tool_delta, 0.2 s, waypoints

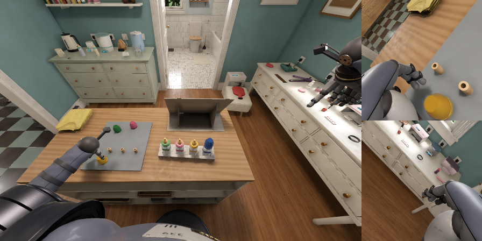R 556 301 370, 0 100 0, 97 0 23, 96, tips 15 -12 123, 21 106 124, 4 106 125, -13 107 122, -28 104 102. L -463 623 306, 0 100 0, 93 0 -38, 60, tips 15 -9 124, 24 -84 125, 6 -84 125, -10 -40 66, -21 -39 60. Base. Camera 706, 0 74 67, 100 0 0

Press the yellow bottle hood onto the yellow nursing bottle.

R500500500t500500500 L500500499500500500501t500500500i500500500m500500500r500499499l500500500 B500500500
